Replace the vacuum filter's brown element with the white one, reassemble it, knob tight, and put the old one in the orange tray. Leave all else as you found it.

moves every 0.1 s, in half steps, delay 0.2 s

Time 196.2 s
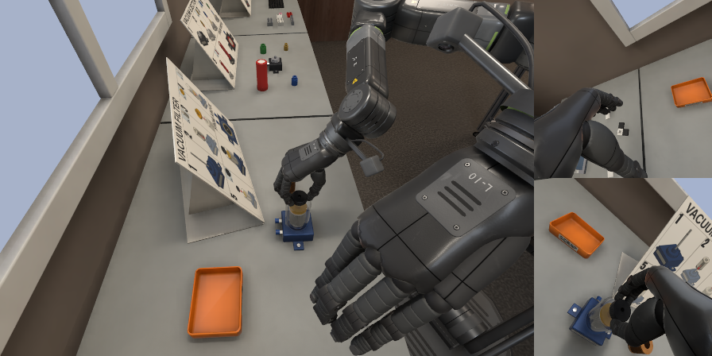C548 R513617339500600499401500514025t515526624i524566625m505566625r490542556l478542551e557556412 L522562273500600500591500541096t515512623i521394624m504394625r487393622l472396602e598564255

hold
hold
hold
Rt502520494i498487496m500489496r500501500
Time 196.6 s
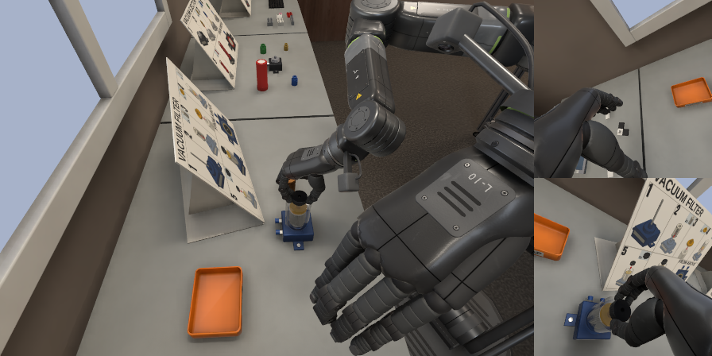C548 R513617339500600500406500535025t515526624i524566625m505566625r490542556l478542551e555556407 L522562273500600500591500541096t515512623i521394624m504394625r487393622l472396602e598565255

Rt501508498i499495499m500496499
R504500499500502500500t500499500i500501500m500501500r500499500
Rt500499500i500501500m500501500r500499500
Rt500499500i500502500m500502500
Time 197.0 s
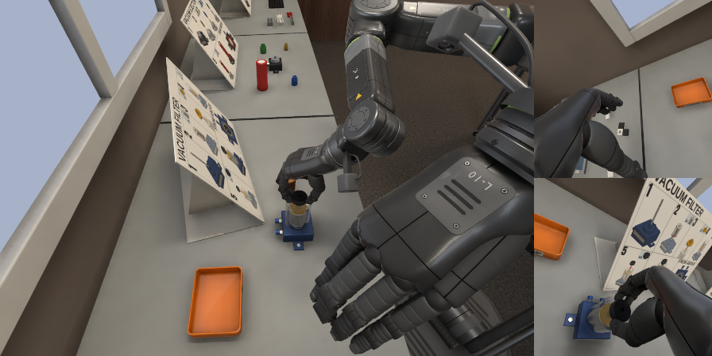C548 R513617339500600500407500536027t515525624i524567626m505567625r490543556l478542551e554556407 L522562273500600500591500541096t515512623i521394624m504394625r487393622l472396602e598565255

Rt500498500i500502500m500502500
Rt500495500i500505500m500505500r500500501l500500501
Rt500493500i499509499m500507499r500500503l500498504
R502496499i499507500m501506500r500499503l500499503
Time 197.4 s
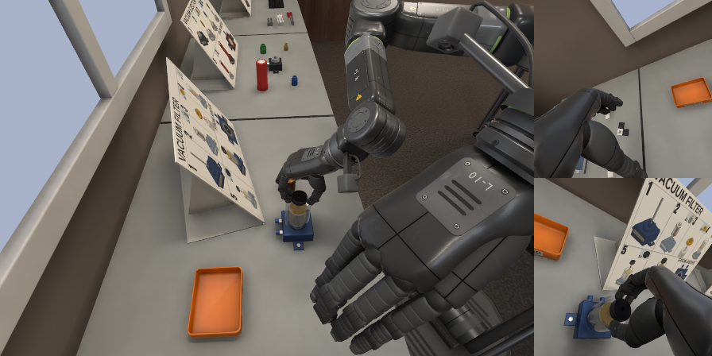C548 R513618339500600500407500536036t515521624i525572626m505572625r490542557l478542551e554556406 L522562273500600500591500541096t515512623i521394624m504394625r487393622l472396602e598565255

Ri499503500m501503500r500499506l501498505
R502496499500496500500r500499505l500500503
R502496499500464500500i500499500r500500504l500500503
R502496499500428500500r500500502l500500502
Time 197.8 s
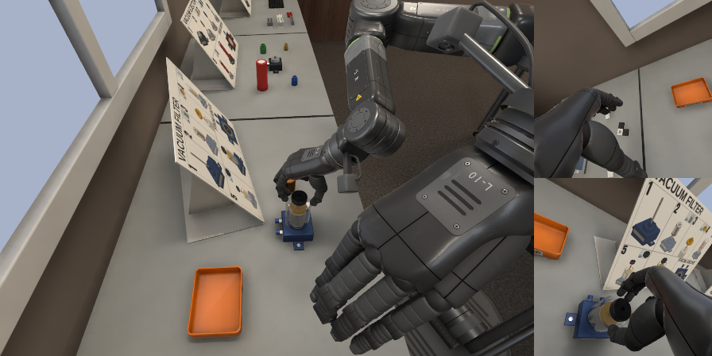C548 R513618339500600500406500535044t515517624i523577626m506576625r490541562l478540556e554556407 L522562273500600500591500541096t515512623i521394624m504394625r487393622l472396602e598565255

R503496503500410500500r500500502
R503496503499404502500e537494568
R504496501499404502500r500500502l501500501
R502496499500408500500r500500501
